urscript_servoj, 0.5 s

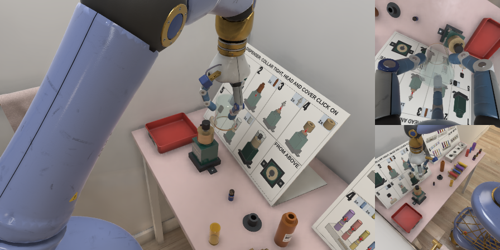R joints -14 35 30 79 -18 70 -44, 499 290 233, 0 0 -100, 0 100 0, 48, tips 0 -32 145, 26 15 145, -29 18 146. Torso joints 505. Base. Camera 223 -201 641, 26 72 -64, 94 -34 -1
servoj([-0.2458, 0.6154, 0.5268, 1.3843, -0.3157, 1.2214, -0.7720])
rq_move(169)
set_thumb([0.000, -0.032, 0.145])
set_index([0.026, 0.015, 0.145])
set_middle([-0.029, 0.018, 0.146])
set_torso([0.505])
set_base([0.000, 0.000, 0.0000])

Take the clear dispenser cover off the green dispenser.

servoj([-0.1374, 0.7243, 0.5386, 1.5097, -0.4081, 1.0225, -1.1074])
rq_move(196)
set_thumb([0.000, -0.006, 0.134])
set_index([-0.004, -0.002, 0.128])
set_middle([0.005, -0.003, 0.126])
set_base([0.000, 0.000, 0.0001])
